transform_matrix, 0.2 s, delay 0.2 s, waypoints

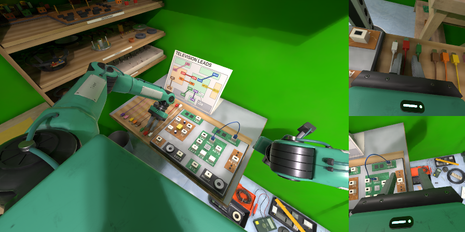R 494 -122 249, 63 -7 -77, -10 -99 0, 55. L 453 423 27, -78 10 -62, 12 99 1, 24. Base. Head 32 50. Camera 121 42 706, 54 34 -77, 53 -85 0
right matrix: 0.768 -0.104 0.632 0.494 -0.080 -0.995 -0.067 -0.122 0.636 0.001 -0.772 0.249; gripper: 0.055
left matrix: -0.612 0.121 -0.781 0.453 0.068 0.993 0.100 0.423 0.788 0.008 -0.616 0.027; gripper: 0.024
base: 0.000 0.000 0.000
head: 0.560 0.869

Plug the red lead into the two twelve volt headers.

right matrix: 0.768 -0.109 0.632 0.494 -0.083 -0.994 -0.071 -0.122 0.636 0.002 -0.772 0.249
left matrix: -0.608 0.067 -0.791 0.453 0.039 0.998 0.054 0.423 0.793 0.002 -0.609 0.029
head: 0.560 0.867
